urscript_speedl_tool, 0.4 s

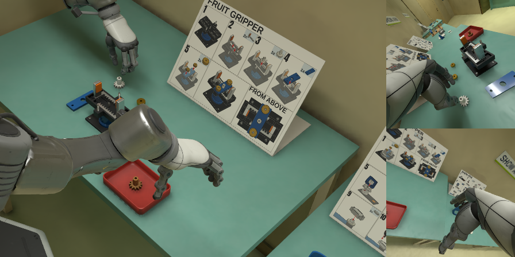R 55 876 723, 0 100 0, 89 0 46, 104, tips 9 -10 133, 25 112 135, 7 113 135, -11 113 131. L -127 1045 1296, 0 100 0, -72 0 69, 30, tips 15 -28 134, 26 -74 135, 7 -74 135, -11 -43 71. Base. Camera 1132, 6 70 71, 100 -9 0

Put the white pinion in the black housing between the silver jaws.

speedl(in_tool([0.001, 0.001, 0.000, 0.00, 0.00, 0.00]), a=5) # right
rq_move(0) # right
set_thumb([0.000, 0.000, 0.000]) # right
set_index([0.000, 0.000, 0.000]) # right
set_middle([0.000, 0.000, 0.000]) # right
set_ring([0.000, 0.000, 0.000]) # right
speedl(in_tool([-0.012, 0.016, 0.083, 0.00, 0.01, 0.00]), a=5) # left
rq_move(179) # left
set_thumb([0.000, 0.000, 0.000]) # left
set_index([0.000, 0.000, 0.000]) # left
set_middle([0.000, 0.000, 0.000]) # left
set_ring([0.000, 0.000, 0.000]) # left
set_base([0.000, 0.000, 0.000])
